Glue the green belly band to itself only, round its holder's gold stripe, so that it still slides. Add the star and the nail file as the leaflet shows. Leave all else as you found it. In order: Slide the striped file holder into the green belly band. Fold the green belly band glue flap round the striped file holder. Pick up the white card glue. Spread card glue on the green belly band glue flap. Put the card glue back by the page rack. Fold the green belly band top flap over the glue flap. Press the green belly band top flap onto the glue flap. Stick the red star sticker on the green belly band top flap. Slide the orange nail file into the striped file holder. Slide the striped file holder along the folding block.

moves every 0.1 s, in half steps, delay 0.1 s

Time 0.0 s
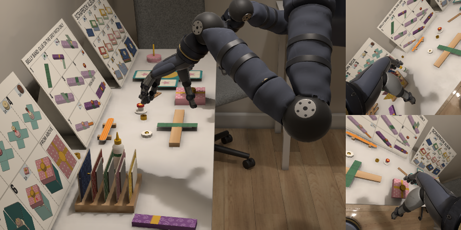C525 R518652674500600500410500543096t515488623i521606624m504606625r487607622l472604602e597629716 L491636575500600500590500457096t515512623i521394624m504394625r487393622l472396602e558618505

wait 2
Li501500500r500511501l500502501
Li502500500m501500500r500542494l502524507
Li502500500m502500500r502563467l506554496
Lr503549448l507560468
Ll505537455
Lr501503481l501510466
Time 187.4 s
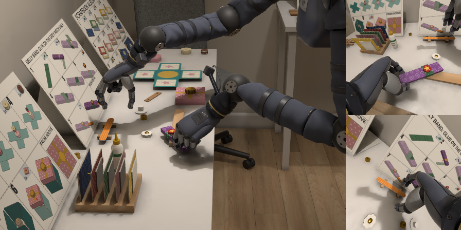C525 R450663635497600500400497508052t515513624i524578625m506581625r490540566l478539560e535618689 L499677597484590540588495547016t514474624i515432625m506455563r490457556l478458551e592644540

R485510500t500508500i500495500m500495500
R485512500t500502500i500496500m500495500
R486514501i500499500m500500501
R487514501t500503499i500498499m500497499r500500499l500500499
R487514501t500502500i500499500m500498500r499500500
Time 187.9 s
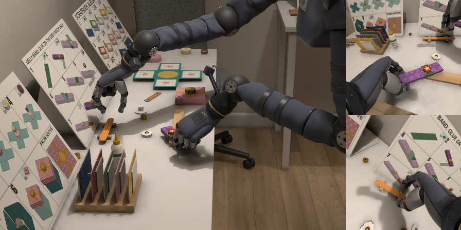C525 R446667635497600500400497508036t515521624i524572625m506572626r490540566l478539560e534617686 L499677597484590540588495547016t514474624i515432625m506455563r490457556l478458551e592644540

R489516500t500504499i500497499m500497499r500500499
R490516502t501508498i499495499m500496499r500501498l501500498
R492518501t500500501i500501500m500501500r500500501l501500501
R494518500t500497501i500502501m500502501r500500501
R496518500m500502501l500500501
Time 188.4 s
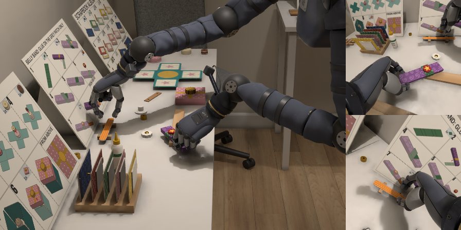C525 R443671635497600500400497508028t515526624i523569625m506569625r490540565l479539559e533617683 L499677597484590540588495547016t514474624i515432625m506455563r490457556l478458551e592644540

R497520499
R500520500
R500518500
R501514502
R500510500
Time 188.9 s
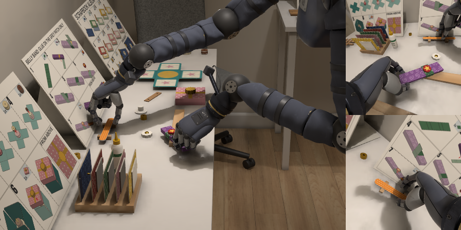C525 R443676635497600500400497508032t515523624i523570625m506570625r490540566l479539559e533618681 L499677597484590540588495547016t514474624i515432625m506455563r490457556l478458551e592644540

R500506500
R500504500
hold
hold
hold
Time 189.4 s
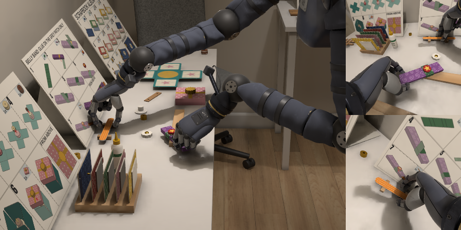C525 R443678635497600500400497508032t515523624i523570625m506570625r490540566l479539559e533618681 L499677597484590540588495547016t514474624i515432625m506455563r490457556l478458551e592644539

R499502498t500503500i500499500m500499500
R499504498t500508499i500497499m500497499r500500499l500500499
R499506498t500503500i500499500m500499500r500499500l501500500
R499506498t500499500i500499500m500499500r500500501
Rr500500501l500500501
R500502500
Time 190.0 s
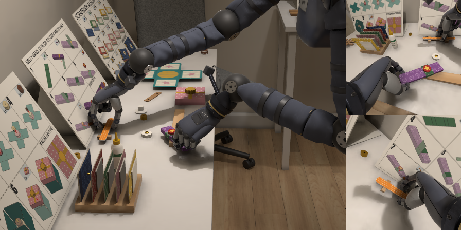C525 R442679635497600500400497508027t515526624i523568625m506569625r490540566l479539559e533619680 L499677597484590540588495547016t514474624i515432625m506455563r490457556l478458551e592644539

hold
hold
Rt500504500i500497500m500496500
Ri500496500
Rt500504500i500496500m500495500
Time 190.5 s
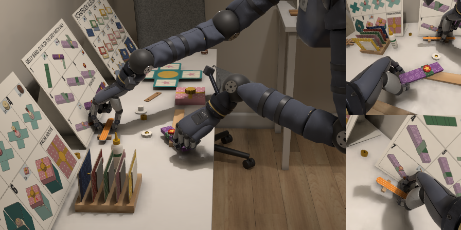C525 R442679635497600500400497508023t515528624i523566625m506565625r490540566l478539560e533619680 L499677597484590540588495547016t514474624i515432625m506455563r490457556l478458551e592644539

Rt500504500i500496500m500495500
Ri500496500m500495500
Rt500499500i500496500m500498500
Rt500502500i500499500
Rt500507498i500499499m500498499r500500498l500500499
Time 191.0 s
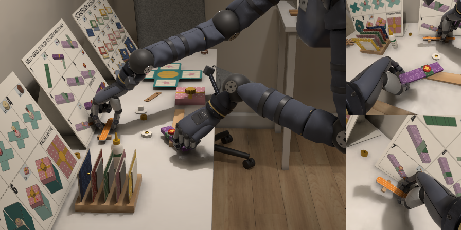C525 R442679635497600500400497508018t515529625i524561625m506561626r490540566l478539560e533619680 L499677597484590540588495547016t514474624i515432625m506455563r490457556l478458551e592644539

Rt501511497i500498499m500497498r500500497l501500497
Rm500496498r500500497
Ri499496499m500495498r500500497l501501497
Rt500507498r500500497
Rr500500497l500500498
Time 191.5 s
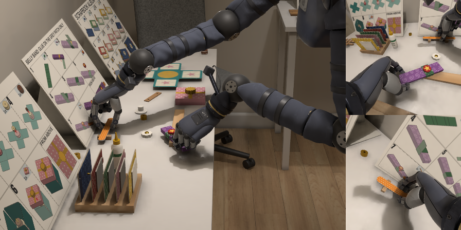C525 R442679635497600500400497508016t515531624i524562625m507562625r490540562l479540556e533619680 L499677597484590540588495547016t514474624i515432625m506455563r490457556l478458551e592644539

R500498500r500500497l500500498
R500496500
R500492500t501508498r500501497l500501498
R502484499
R506478500
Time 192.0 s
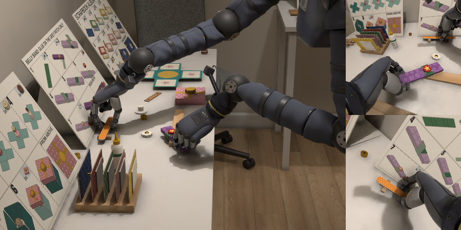C525 R442677635497600500400497508016t516531624i523562625m507561625r490541558l478541553e533618680 L499677597484590540588495547016t514474624i515432625m506455563r490457556l478458551e592644539

R515472500t500508498r500501499l500501498
R522470502e505498530
R529478508500494500500
R530490512500488500500r499501499
R534500517499484498500
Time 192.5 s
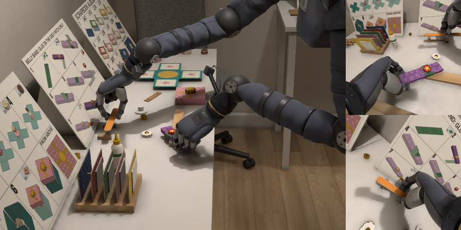C525 R448671636496600500400496504016t515531624i523562625m507561625r490542557l478542551e536619689 L500677597484590540588495547016t514474624i515432625m506455563r490457556l478458551e592645539

R536502520499484498500
R537502524500482500500
R537502524500482500500
R538504526500482500500
R538504526500482500500
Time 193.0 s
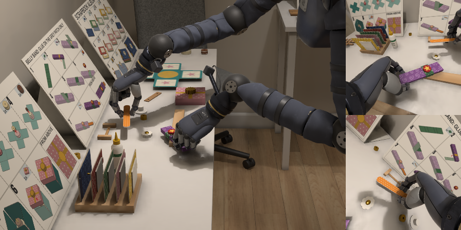C525 R458672643496600500401496487016t515531624i523562625m507561625r490542556l478542551e543620701 L499677597484590540588495547016t514474624i515432625m506455563r490457556l478458551e592644539

R540504525499482498500
R538502521499482498500
R535502518500482500500
R533504513500480500500
R530510505499480498500
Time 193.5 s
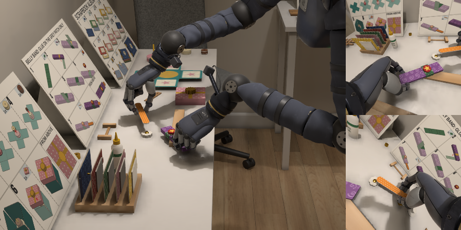C525 R469673648497600499405496470016t515531624i523562625m507561625r490542556l478542551e551618712 L500677597484590540588495547016t514474624i515432625m506455563r490457556l478458551e592644539

R528514500499480498500
R523518498500482500500
R518518497500484500500
R514514497500490500500
R508508499500494500500
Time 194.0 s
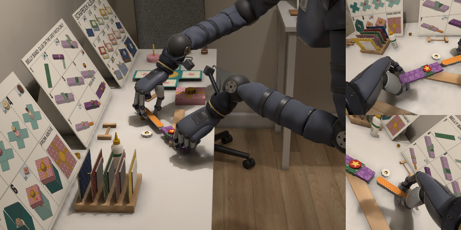C525 R474677648497600499410497456016t515531624i523562625m507561625r490542556l478542551e553617716 L500677597484590540588495547016t514474624i515432625m506455563r490457556l478458551e592644539

hold
hold
R500500500
Lt502491498i501507499
hold
hold
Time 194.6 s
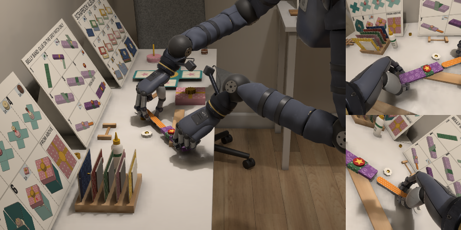C525 R475678648497600499411497455016t515531624i523562625m507561625r490542556l478542551e553617716 L500677597484590540588495547016t515474624i515431625m506455563r490457556l478458551e592644540

R501500497
hold
R502500495
hold
R502500495
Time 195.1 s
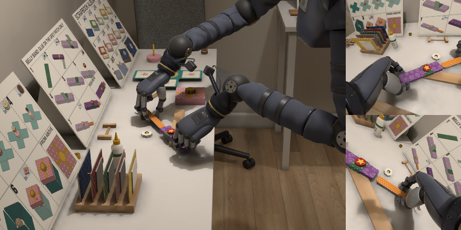C525 R475678647497600499411497455016t515531624i523562625m507561625r490542556l478542551e553617716 L500677597484590540588495547015t515473624i515431626m506455563r490457556l478458551e592644540

R502500495
R504498494
R504498494
R502500495
R502500495
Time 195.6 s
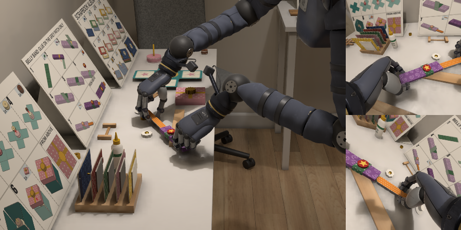C525 R476677645497600499411497455016t515531624i523562625m507561625r490542556l478542551e553618715 L500677597484590540588495547015t515473624i515431626m506455563r490457556l478458551e592644539

R502500495
R503500492
R503500492
R503500492
R503500492
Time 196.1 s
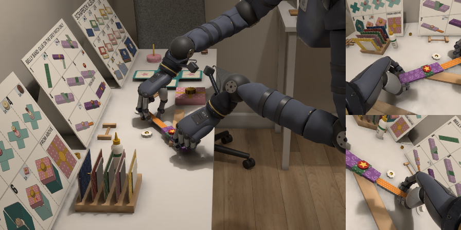C525 R476678644497600499411497455016t514531624i523561625m507562625r490542556l478542551e553619714 L500677597484590540588495547015t514473624i515431626m506455563r490457556l478458551e592644539

R506500493t503508498r500501499 L499500503500500500500
R506500493
hold
R502500495t505509498m499495498
R502500495
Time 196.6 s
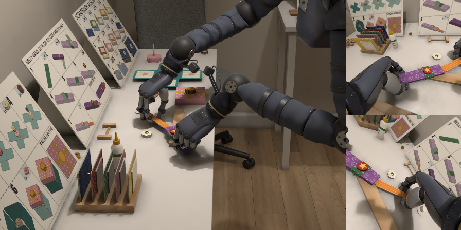C525 R477678644497600499411497455016t514531624i523561625m507562625r490543556l478542551e553619714 L500677597484591539588495547015t513473624i515430626m506455563r490457556l478458551e592644539

hold
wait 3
R500500500
R499500503
R498500505
R497498508e496490506
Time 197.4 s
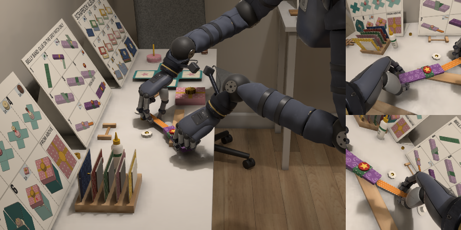C525 R477678644497600499411497455016t516531624i523561625m506562625r490543556l478542551e554619714 L499677597484590539588495547015t514473624i515431626m506455563r490457556l478458551e592645540

R497498508
R497498508t501508498 L500500500
R497498508
R496496506t499508498m500496499
R497498503
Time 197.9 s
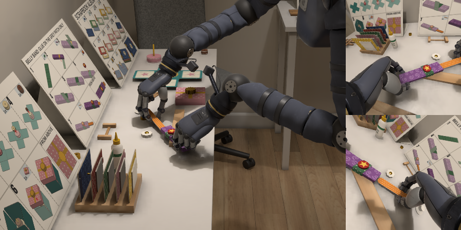C525 R476677646497600499411497455016t517531624i523562625m506561625r490543556l478542551e553617716 L499677597484590540588495547015t516473624i515431626m506455563r490457556l478458551e592644540

R499498503
hold
hold
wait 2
R499500498t498508498 Lt500492498i502509498
R501500497497500499500
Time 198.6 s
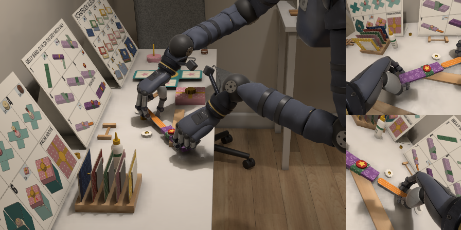C525 R476677646497600499411497455016t517531624i523562625m506561625r490543556l478542551e553617716 L499677597484590540588495547015t516473624i515431626m506455563r490457556l478458551e592644540

R501498497
R501498497497500499500
R501498497
R501498497
hold
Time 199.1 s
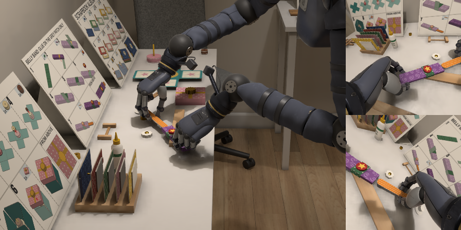C525 R476676645498600497411497455016t515531624i523561625m506562626r490543556l478542551e553617716 L499677597484590540588495547015t515474624i516431625m506455563r490457556l478458551e592644540

R500498500499500498500
R500500500
hold
hold
hold
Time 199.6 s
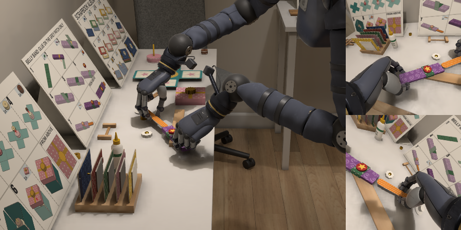C525 R476676645499600497411497455016t515531624i523561625m506562626r490543556l478542551e553617716 L499677597484590540588495547015t515474624i516431625m506455563r490457556l478458551e592644540

hold
R501502502
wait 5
R501500497
hold
R502500495
R502500495
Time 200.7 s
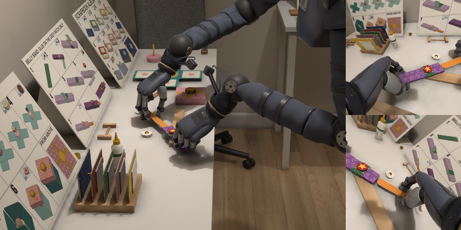C525 R476677645499600497411497455016t515531624i523561625m506562626r490543556l478542551e553617716 L499677597484590540588495547015t515474624i516431625m506455563r490457556l478458551e592644540

R504500494
R504500494
R502500495
R502500495
R502502495
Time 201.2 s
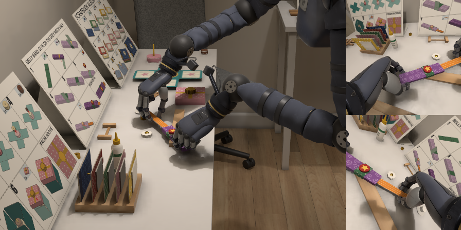C525 R477677644499600497411497455016t515531624i523561625m506562626r490543556l478542551e553617715 L499677597484590540588495547015t515474624i516431625m506455563r490457556l478458551e592644540

hold
R501500497
hold
Rt500508498i500497499m500494497
hold
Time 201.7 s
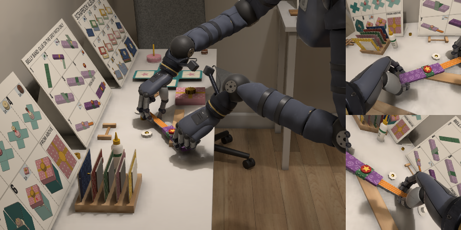C525 R477677643499600497411497455016t515531624i523561625m506562626r490543556l478542551e553618714 L499677597484590540588495547015t515474624i516431625m506455563r490457556l478458551e592644540

hold
R502500499
hold
R503500497500502500500
R505500496500504500500
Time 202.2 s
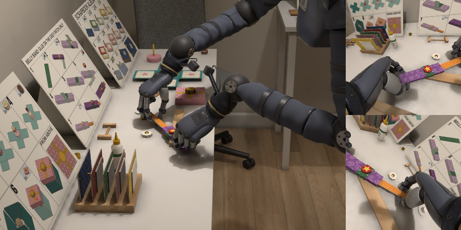C525 R477677643499600497411497455016t515531624i524561625m506561625r490543556l478542551e553618714 L499677597484590540588495547015t515474624i516431625m506455563r490457556l478458551e592644540

R508498493500504500500
R507498491500504500500
R507500491500504500500
R508500493500504500500
R508500493
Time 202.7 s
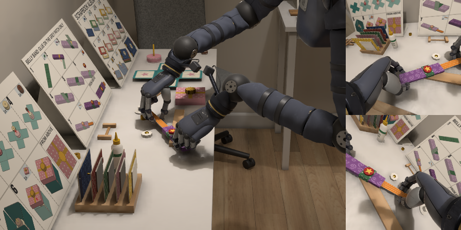C525 R479677641499600497409497459016t515531624i524561625m506561625r490543556l478542551e554620713 L499677597484590540588495547015t515474624i516431625m506455563r490457556l478458551e592644540

R507500491 Lt502492498i500508498
R506500489
R505498490
R505498491m500496499
R505500491
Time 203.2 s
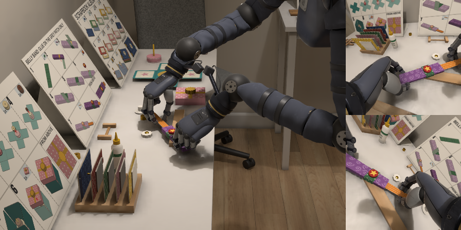C525 R481677638499600497409497459016t515531624i524561625m506561625r490543556l478542551e554621712 L499677597484590540588495547016t516474624i515431625m506455563r490457556l478458551e592644540

R505500490
R506500487
R506500487
R506500487
R506500487
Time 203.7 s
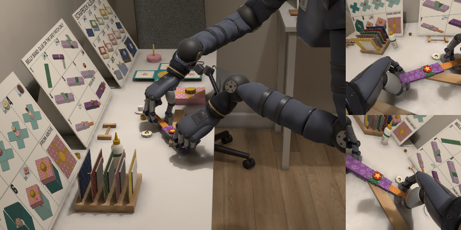C525 R482677635499600497409497459016t515531624i524561625m507561625r490543556l478542551e554622710 L499677597484590540588495547016t516474624i515431625m506455563r490457556l478458551e592644540

R506500487
R505500490
R503500490
R503500490
R501500491 Lt500492498
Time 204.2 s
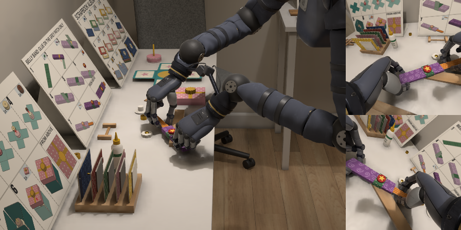C525 R483677632499600497409497459016t515531624i524561625m507561626r490543556l478542551e554623708 L499677597484590540588495547016t516474624i515431625m506455563r490457556l478458551e592644540

R502500493t501508498m499495498
hold
hold
hold
Rt500504499i500499500m500497499
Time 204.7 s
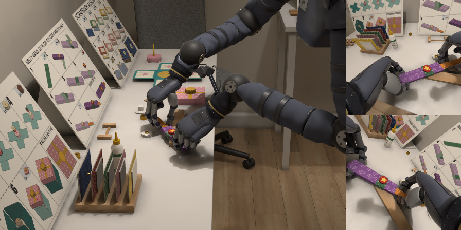C525 R484677631499600497409497459016t516531624i524561625m506561625r490543556l478542551e554624708 L499677597484590540588495547016t515474624i515431625m506455563r490457556l478458551e592644540

Rt499500500i500499500m501500500
Rt500498500i500501500m500502500
Rt500497500i500503500m500503500
Rt500497500i500505500m499504500
Rt500496500i500505500m500506500r500499502l500499501
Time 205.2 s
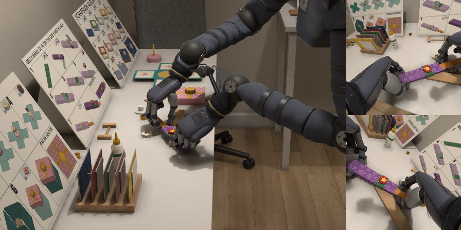C525 R484677631499600497409497459021t516528624i524564625m506564625r490543556l478542551e554624708 L499677597484590540588495547016t515474624i515431625m506455563r490457556l478458551e592644540

Ri500504500r500497503l501497503
Rr500498506l500499504
Rt499499500r500499504l500499503
Ri500501500l500501504
R500498500r500500502l501499504
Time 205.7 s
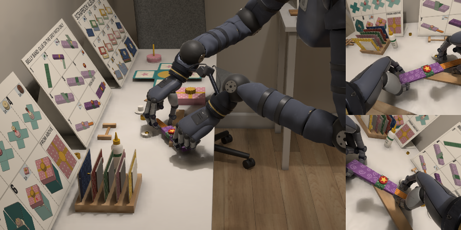C525 R484677631499600497409497459029t515524624i524568625m506569626r490540561l478540555e554624708 L499677597484590540588495547016t515474624i515431625m506455563r490457556l478458551e592644540

R499496503r500500502l501499504
R498494505r500500502
R495492510r500500502
R493490516r500500502
R489488521r500500502
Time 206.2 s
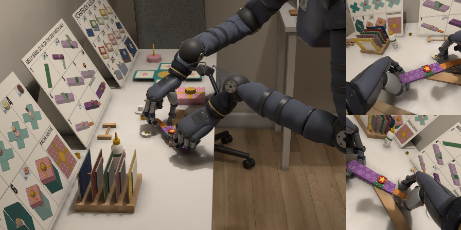C525 R483675633499600497409497459030t515524625i524569625m506569626r490540564l479539559e554622709 L499677597484590540588495547016t515474624i515431625m506455563r490457556l478458551e592644540

R488490524
R487494527
R487498527
R487498527 Lt499492498i501508498
R487498527
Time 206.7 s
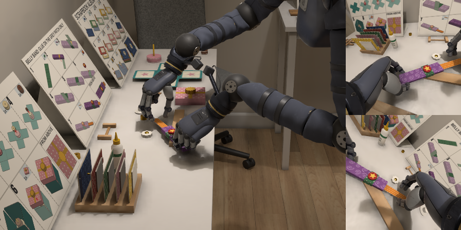C525 R479674639499600497409497459030t515524625i524569625m506569626r490540566l479539560e554619713 L499677597484590540588495547016t515474624i515431625m506455563r490457556l478458551e592644540

R485498527
R487500527
R487502527
R488504524e498488512
R490504519e497490510
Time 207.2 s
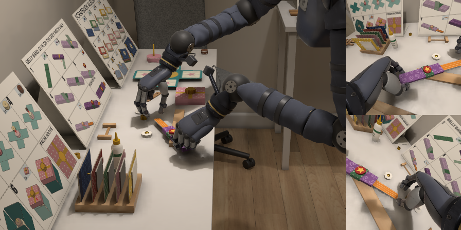C525 R476674647499600497409497459030t515524625i524569625m506569626r490540566l479539560e554617716 L499677597484590540588495547016t514474624i515431625m506455563r490457556l478458551e592644540

R492504514e500494506
R497504508e501498504
R498502505
hold
hold
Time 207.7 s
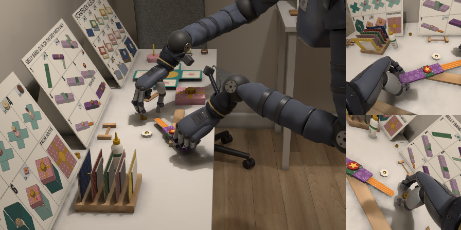C525 R474674649499600497409497459030t515524625i524569625m506569626r490540566l479539560e553616717 L499677597484590540588495547016t514474624i515431625m506455563r490457556l478458551e592644540

hold
Rt500509500i500492500m500491500
R502502499t500513500i500489500m500488500
R502506499t500507500i500494500m500495500
R503508497t501506498i499497499m500497498r500500499l500500499 Lt501492499
R503510497t500503500i500497500m500497500r500500501l501500500
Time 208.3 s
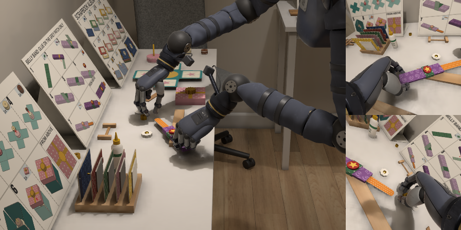C525 R474675649499600497409497459011t515534625i524560625m506560626r490540566l479539560e554616717 L499677597484590540588495547016t514474624i515431625m506455563r490457556l478458551e592644540

R506512498t500503499i500498500m500497499r500501500
R506510498t501507498i500497499m500496499r500501498l500501498
R505506496t500500501i500498500m500499500r500499500l499500500
R505504496t500502500i500499500m500499500r500499500l499500500
R506502493t500506498i499497499m500497499r500500498l500500499
